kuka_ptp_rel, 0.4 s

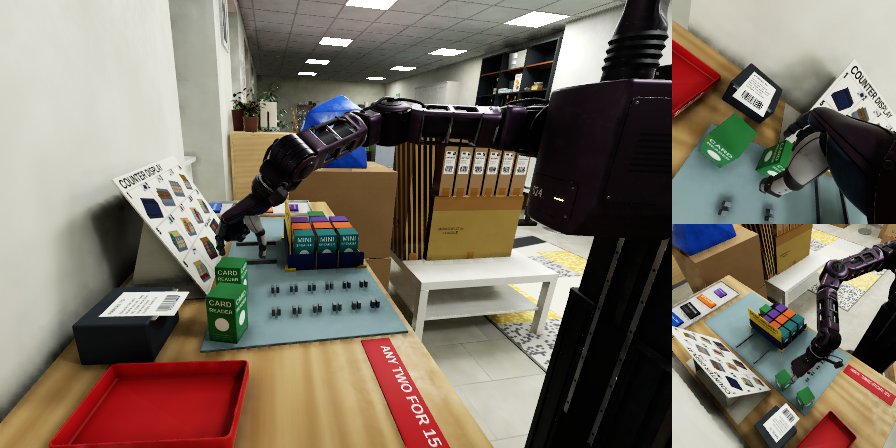R joints 93 10 -109 65 64 -59 69, 652 -5 147, 0 -4 -100, 100 -3 0, 43, tips 13 2 104, 13 78 105, 5 37 62, -8 34 55, -18 33 50. Torso joints 753. Base. Camera 462 544 386, 3 -95 -30, -100 -4 4

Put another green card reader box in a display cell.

PTP_REL {A1 -4.67, A2 -9.97, A3 2.33, A4 -14.52, A5 0.60, A6 1.32, A7 -1.76}
GRIP(42.8)
